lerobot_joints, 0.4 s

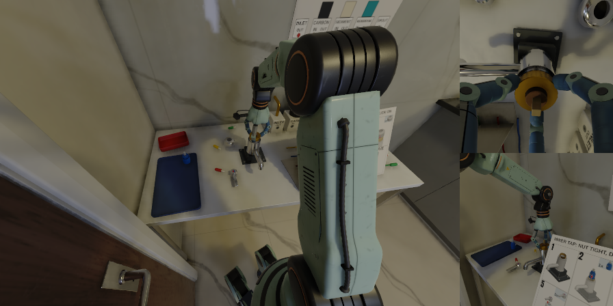R joints 25 20 91 5 59 21, 455 -213 141, 1 0 -100, 66 -75 0, 43, tips 0 -30 146, 25 15 146, -26 15 146. Torso joints 205. Base. Camera 44 169 632, 57 -35 -74, -52 -85 0
{"j1.pos": 25.2, "j2.pos": 20.1, "j3.pos": 91.1, "j4.pos": 5.2, "j5.pos": 59.2, "j6.pos": 20.9, "grip.pos": 30, "thumb_x.pos": 0.0, "thumb_y.pos": -29.6, "thumb_z.pos": 145.8, "index_x.pos": 25.2, "index_y.pos": 14.6, "index_z.pos": 146.0, "middle_x.pos": -25.7, "middle_y.pos": 15.5, "middle_z.pos": 146.0, "t1.pos": 205.0, "forward.pos": 0.0, "left.pos": 0.0, "turn_left.pos": 0.0}

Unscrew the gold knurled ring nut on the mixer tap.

{"j1.pos": 25.3, "j2.pos": 20.1, "j3.pos": 90.4, "j4.pos": 5.4, "j5.pos": 60.2, "j6.pos": -30.7, "grip.pos": 20, "thumb_x.pos": 0.0, "thumb_y.pos": 2.9, "thumb_z.pos": 128.3, "index_x.pos": -12.6, "index_y.pos": -7.4, "index_z.pos": 118.3, "middle_x.pos": 11.4, "middle_y.pos": -8.5, "middle_z.pos": 119.0, "t1.pos": 205.1, "forward.pos": 0.1, "left.pos": -0.2, "turn_left.pos": 0.0}
